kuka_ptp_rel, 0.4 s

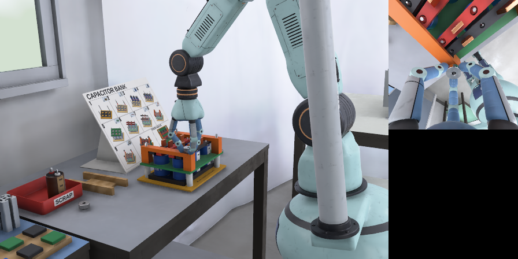R joints 4 7 124 1 41 156, 360 -28 130, 0 0 -100, -95 -32 0, 24, tips 0 -20 147, 18 11 147, -17 10 147. Torso joints 270. Base. Camera -218 948 493, 48 -84 -26, -87 -49 -2

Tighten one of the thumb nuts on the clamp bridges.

PTP_REL {A1 0.07, A2 -0.12, A3 0.09, A4 0.01, A5 -0.01, A6 8.29}
GRIP(39.4)
SET_thumb({thumb_x 0.0, thumb_y -11.2, thumb_z 0.9})
SET_index({index_x 10.8, index_y 5.8, index_z 1.1})
SET_middle({middle_x -10.5, middle_y 6.2, middle_z 1.4})
